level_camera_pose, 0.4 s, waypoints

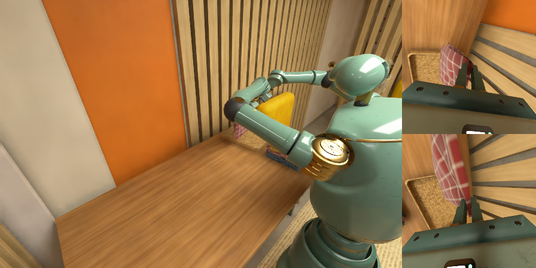R 285 430 1100, -51 78 35, -59 -62 52, 11. L 181 430 982, -42 79 45, -60 -61 51, 11. Base. Camera 1477, -3 50 87, 100 6 0
R571608525449578535441438552011 L545607496458579545440439551011 B500500500

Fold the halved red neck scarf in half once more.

R571607525449578535441438551006 L546607495458579545440438551007 B510445455
